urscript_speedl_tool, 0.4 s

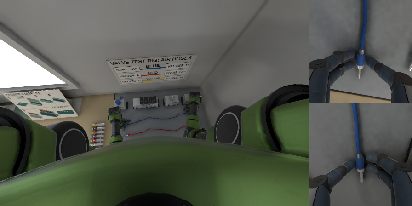R 328 953 272, 0 100 1, -20 -1 98, 20, tips 0 -19 145, 12 18 146, -12 18 146. L -277 952 152, -1 100 4, 19 4 -98, 20, tips 0 19 145, 12 -19 146, -12 -19 146. Base. Head -5 69. Camera 1819, 0 93 36, 100 0 0

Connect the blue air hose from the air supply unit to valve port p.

speedl(in_tool([0.001, -0.003, 0.001, 0.01, 0.00, 0.00]), a=5) # right
rq_move(221) # right
set_thumb([0.000, 0.013, -0.002]) # right
set_index([0.000, -0.009, 0.000]) # right
set_middle([0.000, -0.009, 0.000]) # right
speedl(in_tool([0.001, 0.002, 0.000, -0.01, 0.00, 0.00]), a=5) # left
rq_move(220) # left
set_thumb([0.000, -0.007, -0.001]) # left
set_index([0.000, 0.010, 0.000]) # left
set_middle([0.000, 0.010, 0.000]) # left
set_base([0.000, 0.000, 0.000])
set_head([0.00, 0.00])
